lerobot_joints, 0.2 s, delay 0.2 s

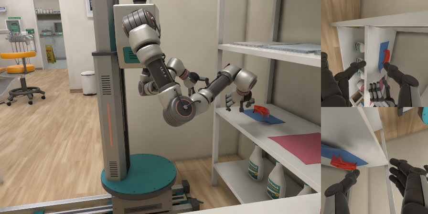R joints 22 24 -34 112 64 -77 -128, 530 -62 97, 8 72 -69, -99 10 -1, 71, tips 0 -45 145, 23 44 146, 0 44 146, -23 44 147. L joints -7 8 -63 127 -51 -97 -120, 385 88 133, 75 17 -65, 63 14 76, 40, tips 0 30 145, 23 -102 129, 0 -28 146, -23 -102 129. Torso joints 531. Base. Camera 199 -1324 477, -5 96 -29, 100 4 -3
{"right_j1.pos": 21.8, "right_j2.pos": 24.3, "right_j3.pos": -34.1, "right_j4.pos": 111.9, "right_j5.pos": 63.8, "right_j6.pos": -76.9, "right_j7.pos": -128.0, "right_grip.pos": 57, "right_thumb_x.pos": 0.0, "right_thumb_y.pos": -45.3, "right_thumb_z.pos": 145.0, "right_index_x.pos": 23.0, "right_index_y.pos": 43.7, "right_index_z.pos": 146.4, "right_middle_x.pos": 0.0, "right_middle_y.pos": 43.7, "right_middle_z.pos": 146.3, "right_ring_x.pos": -23.0, "right_ring_y.pos": 43.5, "right_ring_z.pos": 146.8, "left_j1.pos": -6.5, "left_j2.pos": 7.6, "left_j3.pos": -63.4, "left_j4.pos": 127.1, "left_j5.pos": -50.8, "left_j6.pos": -97.0, "left_j7.pos": -120.2, "left_grip.pos": 32, "left_thumb_x.pos": 0.0, "left_thumb_y.pos": 30.0, "left_thumb_z.pos": 144.5, "left_index_x.pos": 23.0, "left_index_y.pos": -102.5, "left_index_z.pos": 128.8, "left_middle_x.pos": 0.0, "left_middle_y.pos": -27.9, "left_middle_z.pos": 146.4, "left_ring_x.pos": -23.0, "left_ring_y.pos": -102.5, "left_ring_z.pos": 128.8, "t1.pos": 531.3, "forward.pos": 0.0, "left.pos": 0.0, "turn_left.pos": 0.0}

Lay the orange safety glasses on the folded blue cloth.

{"right_j1.pos": 10.9, "right_j2.pos": 29.4, "right_j3.pos": -30.0, "right_j4.pos": 124.5, "right_j5.pos": 59.3, "right_j6.pos": -73.8, "right_j7.pos": -121.1, "right_grip.pos": 57, "right_thumb_x.pos": 0.0, "right_thumb_y.pos": -45.3, "right_thumb_z.pos": 145.0, "right_index_x.pos": 23.0, "right_index_y.pos": 44.1, "right_index_z.pos": 146.4, "right_middle_x.pos": 0.0, "right_middle_y.pos": 44.1, "right_middle_z.pos": 146.3, "right_ring_x.pos": -23.0, "right_ring_y.pos": 43.9, "right_ring_z.pos": 146.8, "left_j1.pos": -6.5, "left_j2.pos": 7.6, "left_j3.pos": -63.4, "left_j4.pos": 126.9, "left_j5.pos": -50.9, "left_j6.pos": -97.0, "left_j7.pos": -120.2, "left_grip.pos": 32, "left_thumb_x.pos": 0.0, "left_thumb_y.pos": 30.1, "left_thumb_z.pos": 144.3, "left_index_x.pos": 23.0, "left_index_y.pos": -102.6, "left_index_z.pos": 128.8, "left_middle_x.pos": 0.0, "left_middle_y.pos": -28.4, "left_middle_z.pos": 146.5, "left_ring_x.pos": -23.0, "left_ring_y.pos": -102.6, "left_ring_z.pos": 128.8, "t1.pos": 531.5, "forward.pos": 0.1, "left.pos": 0.0, "turn_left.pos": 0.0}
